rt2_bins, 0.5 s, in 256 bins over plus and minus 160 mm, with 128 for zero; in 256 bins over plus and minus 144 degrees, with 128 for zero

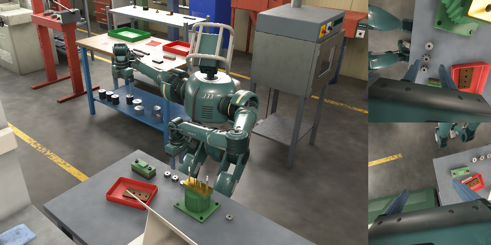R 308 -330 1165, 0 0 -100, 0 100 0, 110. L 347 62 915, 0 1 -100, 100 1 0, 48. Base. Camera 1287 913 1867, -66 -57 -50, -65 76 0

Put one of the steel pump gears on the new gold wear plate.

0 128 128 128 128 128 128 0 123 114 79 128 128 128 144 128 128 128
